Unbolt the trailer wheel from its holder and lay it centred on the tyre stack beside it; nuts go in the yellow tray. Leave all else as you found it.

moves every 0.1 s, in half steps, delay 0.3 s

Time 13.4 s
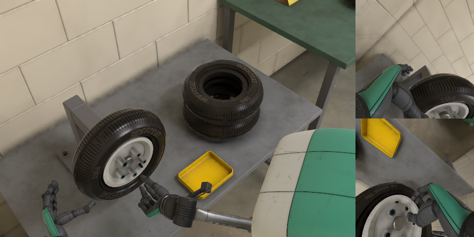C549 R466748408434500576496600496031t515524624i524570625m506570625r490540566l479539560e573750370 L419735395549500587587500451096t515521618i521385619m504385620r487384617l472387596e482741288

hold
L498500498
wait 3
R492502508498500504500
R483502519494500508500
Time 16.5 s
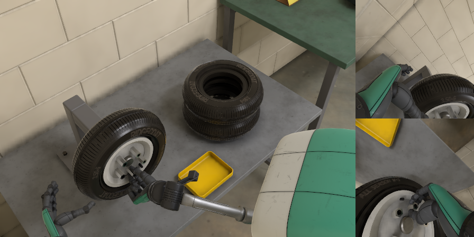C549 R456749418435500576489599490010t515532624i525558626m506557625r491540560l480539555e566747374 L418736395549500587587499451096t515521618i521385619m504385620r487384617l472387596e482741288

R502498496525500473500t502525491i496484494m500489495r500501498e483488521
R502498496527500469500t502525490i496483493m500488494r500501499
R502500496529500467500r500501499l500501499
R502500496529500467500t499524489i497481492m500489494r499501499
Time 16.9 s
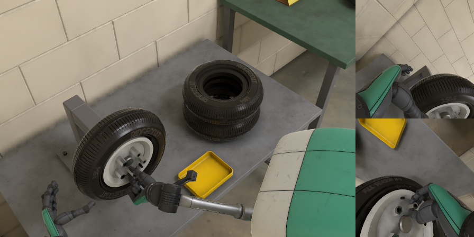C549 R456749418435500576498600498008t516534624i524558626m505556624r490540558l479540552e565746378 L418736395549500587587499451096t515521618i521385619m504385620r487384617l472387596e482741288

R504500498527500467500
R504498498527500469500t496524490m500491495r500502499l500501499e480488511
R506500498529500469500
R506500498529500467500t493523490
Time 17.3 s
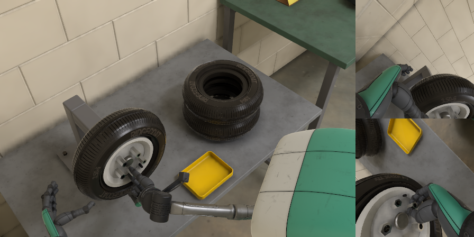C549 R456749418435500576520596517006t520535624i525558626m506555624r490541556l478541551e560744380 L418736395549500587587499451096t515521618i521385619m504385620r487384617l472387596e482741288

R506498498529500467500
R506498498529500467500t490523490m500494497
R506498498533500463500e477482517
R506496498540500453500e473476523
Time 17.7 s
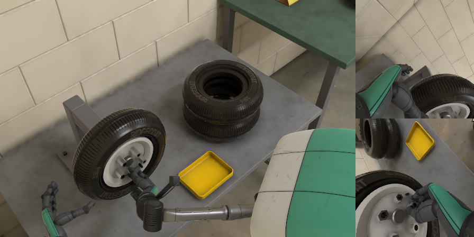C549 R456749418434500575540585534005t523535623i526558626m506552623r490543556l478542550e556741381 L418736395549500587587499451096t515521618i521385619m504385620r487384617l472387596e482741288

R506496500556500438500e465470523
R504498498572500422500t493523490i494484493m500490495e459462521
R504500498581500411500e457458523
R504500498583502405500t499523491i495486494
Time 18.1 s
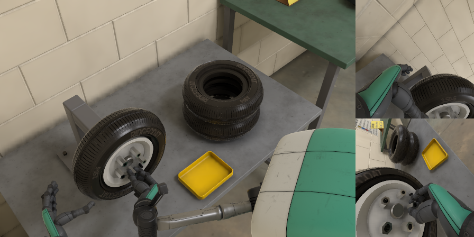C549 R456749418434501575561559553006t517535624i526556625m505556625r490543556l478542550e552738384 L418736395549500587587499451096t515521618i521385619m504385620r487384617l472387596e482741288

R504500500583502405500
R504500500583500405500e514506510
R504500500585498405500e535516523
R504500500585500405500
